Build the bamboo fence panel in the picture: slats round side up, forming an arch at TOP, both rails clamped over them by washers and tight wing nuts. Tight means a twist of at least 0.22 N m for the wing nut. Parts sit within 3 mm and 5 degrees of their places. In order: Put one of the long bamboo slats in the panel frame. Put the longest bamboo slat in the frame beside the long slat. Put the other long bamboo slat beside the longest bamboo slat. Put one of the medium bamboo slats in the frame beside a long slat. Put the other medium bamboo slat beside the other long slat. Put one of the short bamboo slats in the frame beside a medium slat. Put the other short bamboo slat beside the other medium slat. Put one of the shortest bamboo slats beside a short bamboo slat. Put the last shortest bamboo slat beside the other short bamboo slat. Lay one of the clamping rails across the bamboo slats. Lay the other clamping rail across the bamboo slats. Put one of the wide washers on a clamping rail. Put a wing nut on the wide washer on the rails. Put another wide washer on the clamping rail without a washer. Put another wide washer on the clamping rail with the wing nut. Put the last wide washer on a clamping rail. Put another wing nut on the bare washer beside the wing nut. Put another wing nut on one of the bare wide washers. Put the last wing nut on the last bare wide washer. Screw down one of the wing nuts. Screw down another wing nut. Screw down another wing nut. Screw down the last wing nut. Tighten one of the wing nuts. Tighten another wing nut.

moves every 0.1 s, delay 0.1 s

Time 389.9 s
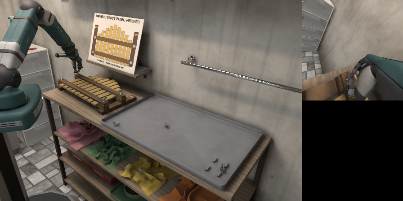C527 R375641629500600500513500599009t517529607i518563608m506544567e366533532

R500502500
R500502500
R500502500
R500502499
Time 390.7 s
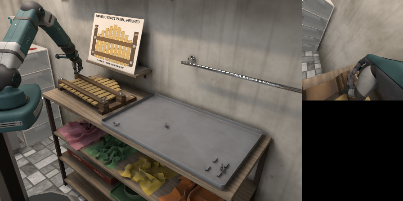C527 R375643629500600500513500599009t517529607i518562607m506544567e366534532

R500505500
R500504500i500498500m500500501
R500503500t500501500i500499500m500500501
Rt500499500i500501500m500500499
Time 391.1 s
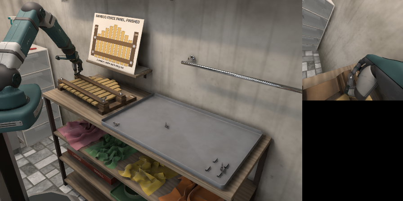C527 R375645629500600500513500599009t518529607i518562607m506544567e366535533

Rt500496500i500503500m500500499
Rt499494500i499506500
Rt499493501i499508500m500500503
Rt499496500m500500505
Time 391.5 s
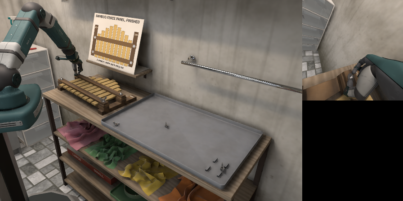C527 R375646629500600500513500599014t517526607i518565608m506544567e366535533

Ri499504500m500500506
Rt500500499
hold
Rm500500501
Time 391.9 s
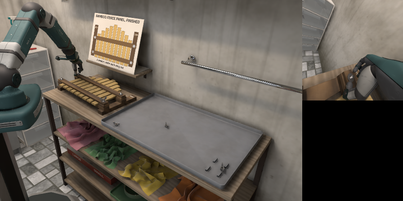C527 R375645629500600500513500599021t517522607i517571608m506544573e366535533

R500499499m500500501
R500498499
R500496500
R500494500
R500489497
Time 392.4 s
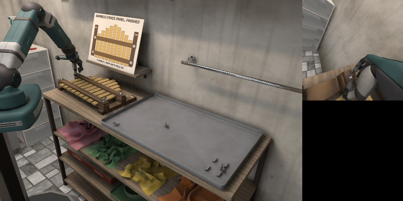C527 R375645629500600500513500599021t517522607i517571608m506544574e366535533

R499483493
R499478490
R498477489
R499482491
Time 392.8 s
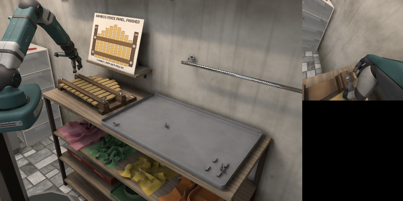C527 R375638626500600500514500599021t517522607i517571608m506544574e366530529

R499488494
R500494497
R500498499
hold
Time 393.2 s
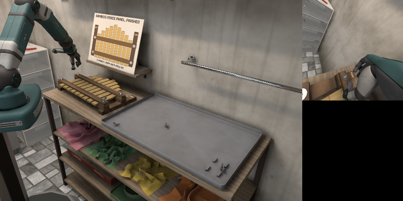C527 R375633624500600500514500599021t517522607i517571608m506544574e365526525

hold
Rt500500501i500501502
Rt501495508i499508510
Rt502483516i498521516
Rt500473516i499527514
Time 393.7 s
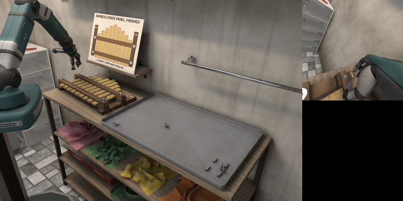C527 R375633624500600500514500599026t517519611i516577615m506544574e365526525

Rt500472508i500521506
Rt498482501
Rt498492499i501506499
Rt498497499i500504499
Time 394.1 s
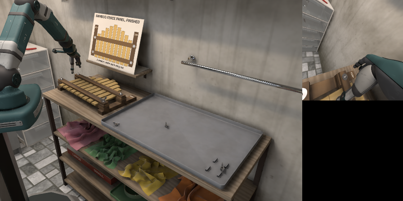C527 R375633624500600500514500599068t517490624i515602625m506544574e365526525

Ri500503499
hold
hold
hold
R507492489500501500500t500508502i500493502
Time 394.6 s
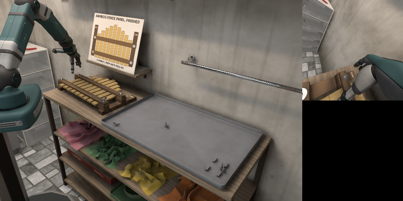C527 R375633624500600500514500599071t515488623i515605624m506544574e365526525

R515484476500503499500t500515502i500482502
R524482461500504499500t500514501
R530486451500505499500i500488500
R535491446499507498500i500489500
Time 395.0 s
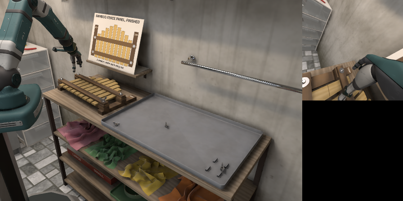C527 R380628615501600500517500599053t515499625i515590626m506544574e366520518

R537494443499508498500i500489500
R537496443499508498500t500501498i500488500
R538497443499509498500t500508500i500488500
R538499443499510498500t500511500i500489500
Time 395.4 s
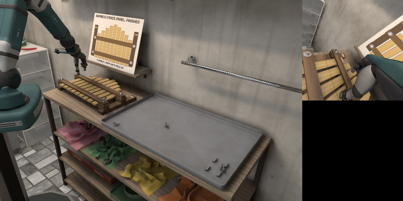C527 R393625595503600500526499597042t515504625i515579626m506544574e369511504

R538500443498510498500t500511500i500494500
R539501443498511498500t500510500i500496500
R539502442498512498500t500510500
R539504442498513498500t500511500
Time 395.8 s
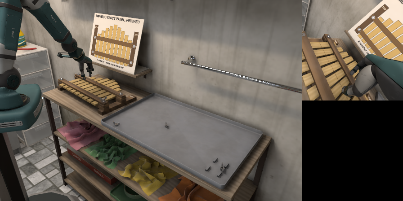C527 R409625570505600499541499591024t515516625i516568626m506544574e371506491

R539505442498514498500t500503499i500496499
R540506442498515498500t500504500i499500500
R540507441498515498500t500503500
R540509441498516498500i500501500
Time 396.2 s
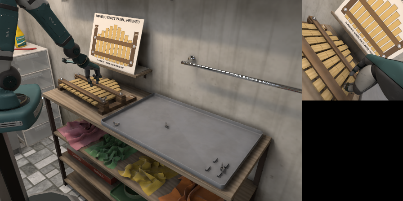C527 R422627550506600496555499583015t515524624i516565625m506544574e372504483

R539511441498516498500
R539513441498516498500
R539515441498516499500
R538520442498516499500
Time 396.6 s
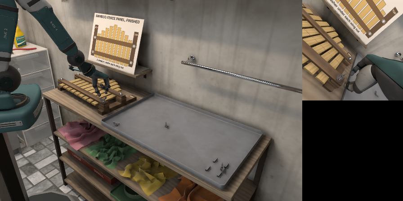C527 R436631528507600493572500569012t516527625i515566625m506544574e377505479

R537524444498515498500
R531527451498512499500
R524529462498509499500
R515528475499506499500
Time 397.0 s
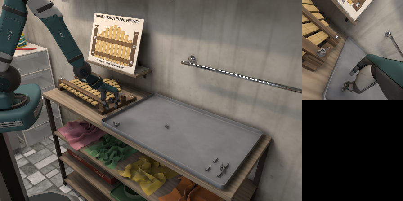C527 R451639506506599490585500552012t516528625i516566625m506544574e389509478

R509523485499503499500
R504514492
hold
hold
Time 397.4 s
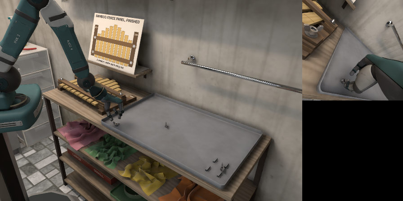C527 R456649498506599488589500546012t516528625i516566625m506544574e400514479

hold
R501507500
R501513500
R501516500
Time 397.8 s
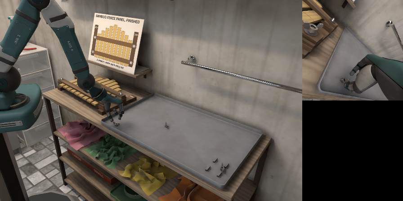C527 R456651497506599488589500546012t516528625i516566625m506544574e401515479

R500514500
R500510500
R500506500
R500503500
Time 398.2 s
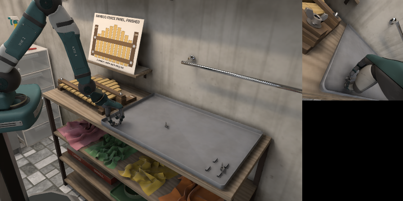C527 R456656497506599488589500546012t516528625i516566625m506544574e407519481

R500502500
Rt500505500i500496500
hold
Rt500506500i500495500
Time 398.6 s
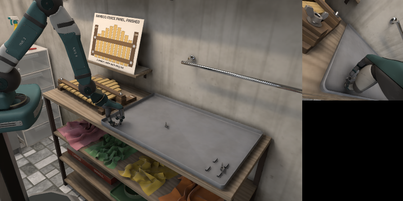C527 R456657498506599488589500546012t515528625i516565625m506544574e407519481

Rt500507499i500495500
Rt500507499i500495500
Rt500507499i500495500
Rt501504499i501497499
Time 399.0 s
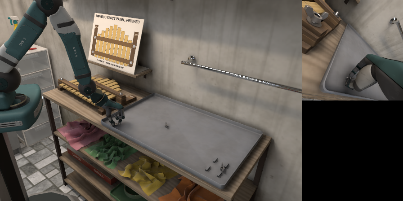C527 R457657498506599488589500546004t515532625i516559626m506544574e407519481

Rt501508498i501494498m500500497
R499501500t501509497i501493497
R499500500t501510497i501491497m500500497
R500497500m500500497
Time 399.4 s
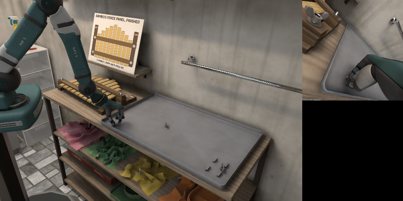C527 R456657498506599488589500546003t515534624i516559625m506544572e407519481

R500493500m500500497
R500488500
R500485500t500506498i501494498m500500497
R500482500t500504499i501495499m500500497
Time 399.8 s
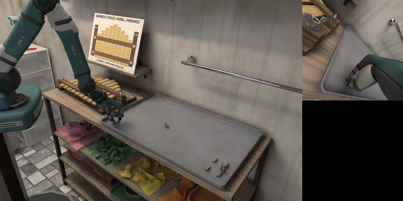C527 R456653498506599488589500546003t515534624i516559625m507544569e405517480

R500481500m500500498
R500486500
Rm500500501
hold
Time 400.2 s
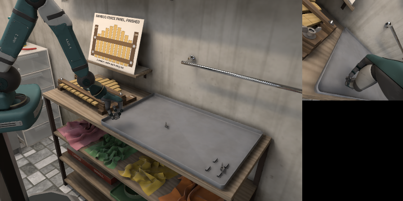C527 R456647498507599488589500546004t515533625i516559626m507544566e398513478

hold
R501488509500498500500
R500476520500495500500
R491470535500490500500
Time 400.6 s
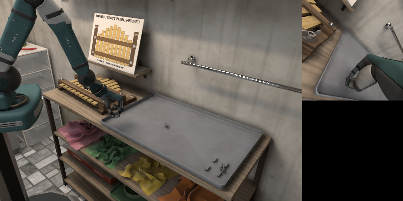C527 R457646499506599488588500547004t515533625i516559626m507544567e397512478

R481471546500487500500
R473475552500485500500
R467479554500484500500
R463484554500483500500t501507499i501493498
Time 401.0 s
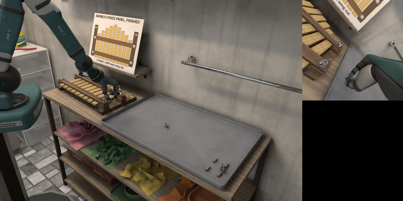C527 R450634515509599489579500561004t515533625i516559626m507544567e384507479

R460487554500482500500t501508498m500500499
R458489554501482501500i501492497m500500498
R457490554501483501500t500509497i501491497m500500497
R455492553501483501500
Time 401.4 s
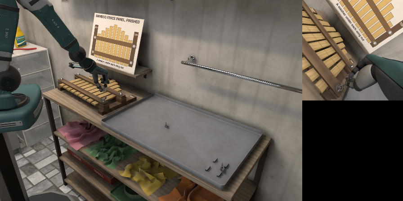C527 R436628536512599491562500579003t515534625i516559626m507544567e375505481

R454494553501482500500m500501498
R453496552501483500500m500501498
R453496551500483501500
R451497550500484501500
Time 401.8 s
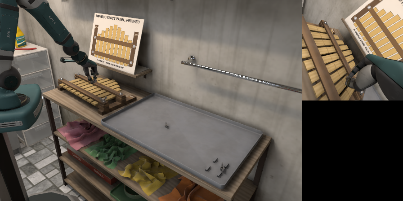C527 R416625558514599494538500592003t515534624i516559625m507545563e371505485

R450498549501484501500
R450500548501485501500
R449501548501485501500
R448502547501486501500
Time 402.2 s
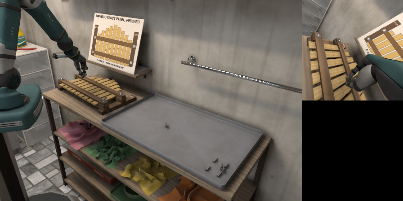C527 R398624577514599497517501598003t515534624i516559625m507545563e368506493

R448503546501486500500
R447504544501487500500
R446506542501487501500
R444509538500488501500
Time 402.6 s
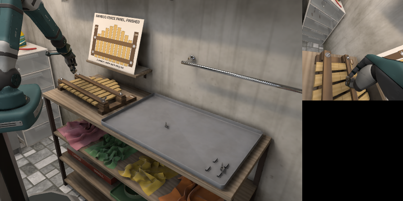C527 R380625593514599500500500600003t515534624i516559625m507545563e364510503

R444512533500488501500
R451515520501490500500
R461517507501493500500
R477516500501496501500
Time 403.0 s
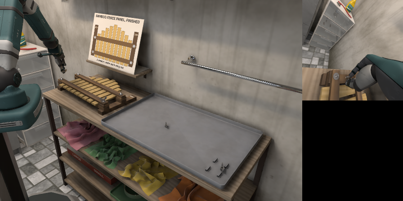C527 R358630606514599502483500599003t515534624i516559625m507545563e358516513

R490514499t501506499i501494498
R497512500t501504499i501495499m500499502
R498508500m500499503
R499503500m500499504
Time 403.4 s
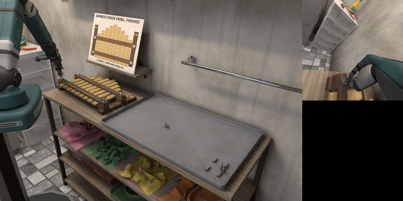C527 R354636606514599503481500598004t515533625i516559626m507544564e356518517

hold
hold
R501501500
R502502501
hold
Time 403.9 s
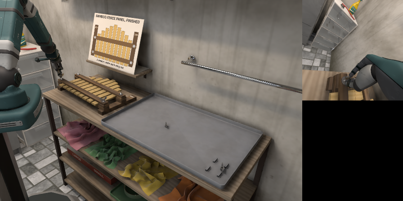C527 R354636606514599503481500598004t515533625i516559626m507544567e356519518

R501502500
R500502499
R500502499
R500502500500500500500
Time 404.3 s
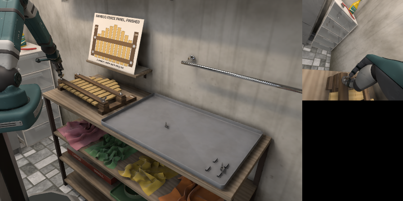C527 R354637607514599503481500598004t515533625i516559626m507544567e357519518

R500502500
R500502500
R500503500
R500503500
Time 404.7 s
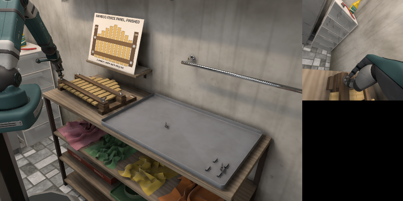C527 R354638607514599503481500598004t515533625i516559626m507544567e357520519

R500503500
R500503500
Rt499504499i500497499m500500501
R500502500t500501500i500499500m500500501
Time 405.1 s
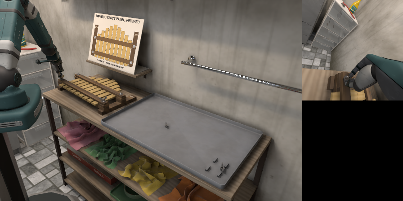C527 R354639607514599503481500598004t516533625i516559626m507544567e357520520

Rt500499500i500501500m500500499
Rt500497500i500504500m500500499
Rt500495500i499505500
Rt500494500i499508500m500500502
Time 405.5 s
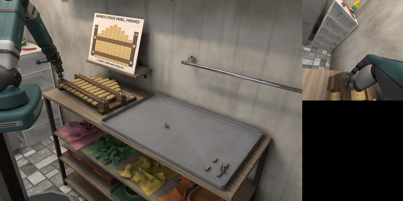C527 R354640607514599503481500598005t516531625i516559626m507544567e357521520

Rt500497500i499505500m500501504
hold
Rm499501503
Rm499500502
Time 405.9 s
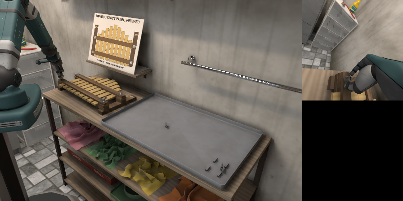C527 R354640607514599503481500598014t515526625i515567626m507544570e357521520

hold
Rm500500502
Rm500500502
hold
R500499499m500499501
R500497499m500499501
R500494499
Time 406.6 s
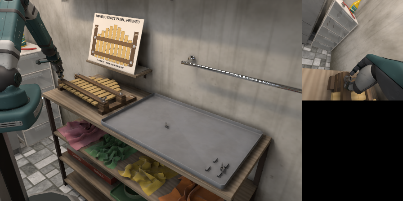C527 R354640607514599503481500598014t515527625i515567626m506544573e357521520

R500488497
R500482494
R500478491
R501477489
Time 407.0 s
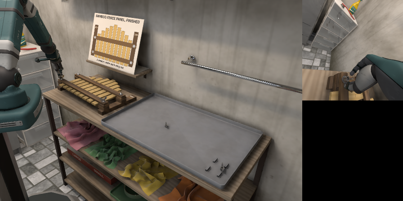C527 R354636605514599503481500598014t515527625i515567626m506543574e357518516

R501482491
R500488494
R500495497
R500498499
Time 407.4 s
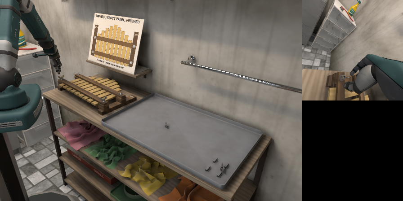C527 R354628602514599503481500598014t515527625i515567626m506543574e357514510

hold
hold
B500500498
B500500492
R501500500 B500500481
